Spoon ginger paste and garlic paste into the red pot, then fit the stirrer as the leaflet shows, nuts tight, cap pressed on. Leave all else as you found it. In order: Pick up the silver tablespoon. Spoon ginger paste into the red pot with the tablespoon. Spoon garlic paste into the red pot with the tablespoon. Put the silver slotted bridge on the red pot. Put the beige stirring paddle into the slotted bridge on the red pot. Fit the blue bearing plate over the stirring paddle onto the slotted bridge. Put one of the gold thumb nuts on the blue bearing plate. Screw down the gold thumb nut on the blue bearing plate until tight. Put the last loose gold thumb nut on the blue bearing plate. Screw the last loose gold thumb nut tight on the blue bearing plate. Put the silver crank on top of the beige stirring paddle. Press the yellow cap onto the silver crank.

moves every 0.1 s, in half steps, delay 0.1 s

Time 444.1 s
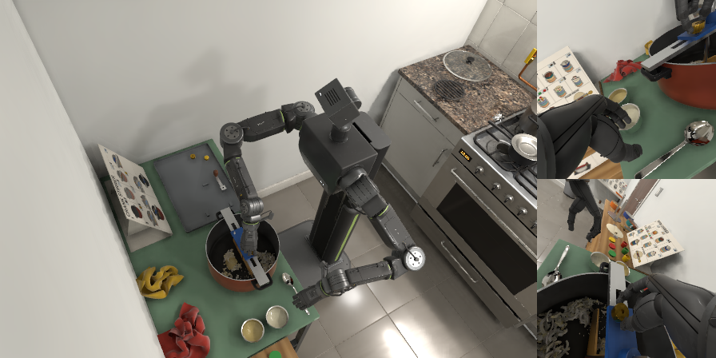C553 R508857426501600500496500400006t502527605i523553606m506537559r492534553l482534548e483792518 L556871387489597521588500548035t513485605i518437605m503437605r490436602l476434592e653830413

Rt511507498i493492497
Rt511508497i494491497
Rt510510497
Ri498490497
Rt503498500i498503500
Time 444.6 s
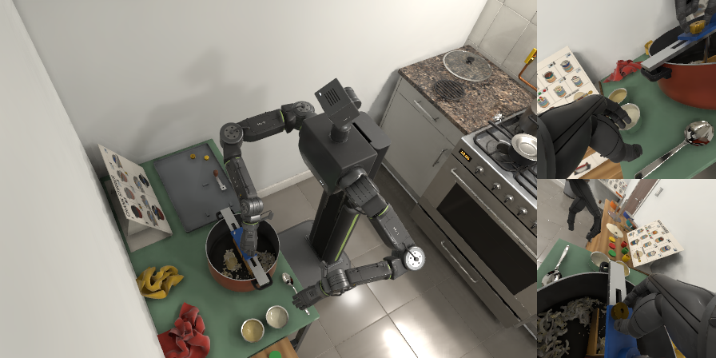C553 R508857426501600500496500400011t512522605i514555606m506537559r492534553l482534548e483792518 L556871387489597521588500548035t513485605i518437605m503437605r490436602l476434592e653830413

Rt502495500i499506500
Rt500495500
Rt495498500i506503500
Rt488502500i512498500
Rt485506500i515494500
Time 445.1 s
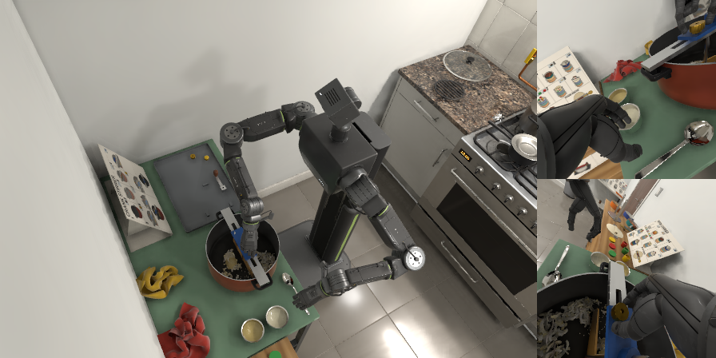C553 R508857426501600500496500400018t510518605i515560606m506537560r492534553l482534548e483792518 L557871387489597521588500548035t513485605i518437605m503437605r490436602l476434592e653830413

Rt488508500i510492500
Rt496509499i503491499
Rt504511499i496490498
Rt509511499i494489497
Rt509506500i494491498
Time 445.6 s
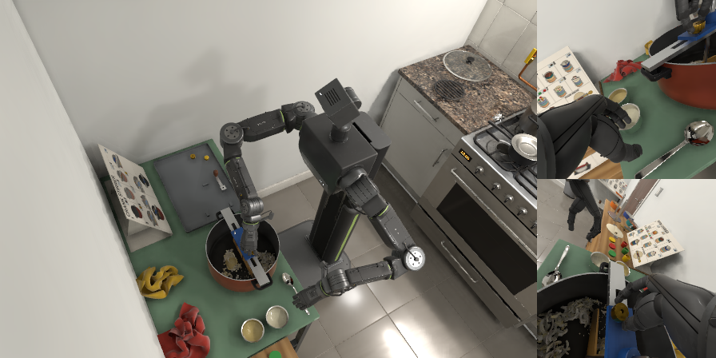C553 R508857426501600500496500400003t499529604i527551606m506537560r492534553l482534548e483792518 L557871387489597521588500548035t513485605i518437605m503437605r490436602l476434592e653830413

hold
Rt508505500
Ri495492497
Rt508505499
Ri495492497
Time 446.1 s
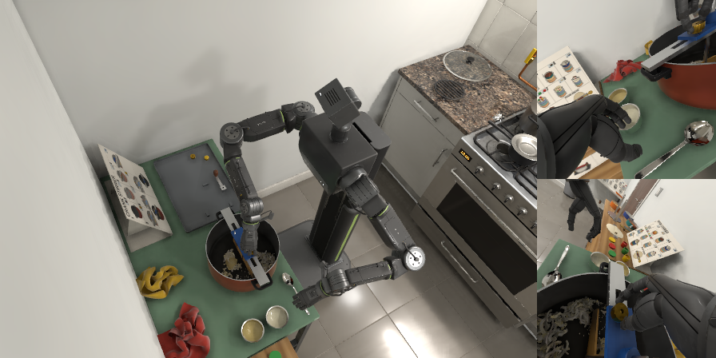C553 R508857426501600500496500400004t502528605i525552606m506537560r492534553l482534548e483792518 L556871387489597521588500548035t513485605i518437605m503437605r490436602l476434592e653830413

Ri495492497
Rt507506499
hold
Rt504508498
Rt501502499i500496498
